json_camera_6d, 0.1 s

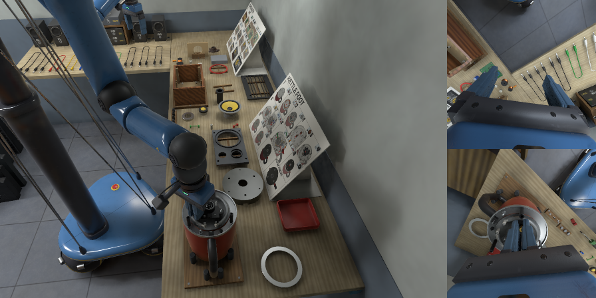R -71 162 723, 0 71 71, -82 -40 40, 9. L -439 -608 1421, 0 71 70, -80 -42 43, 94. Base. Camera 841, 0 -71 -70
{"right": {"position": [-0.071, 0.162, 0.723], "rotation": [-0.569, 0.581, -0.583, -0.823, -0.401, 0.403], "gripper": 0.009}, "left": {"position": [-0.439, -0.608, 1.421], "rotation": [-0.603, 0.562, -0.566, -0.798, -0.424, 0.428], "gripper": 0.094}, "base": [0.000, 0.000, 0.000]}

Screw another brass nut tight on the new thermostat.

{"right": {"position": [-0.071, 0.161, 0.723], "rotation": [-0.661, 0.530, -0.531, -0.750, -0.466, 0.469], "gripper": 0.000}, "left": {"position": [-0.439, -0.608, 1.422], "rotation": [-0.603, 0.562, -0.566, -0.798, -0.424, 0.429], "gripper": 0.094}, "base": [0.000, 0.000, 0.000]}
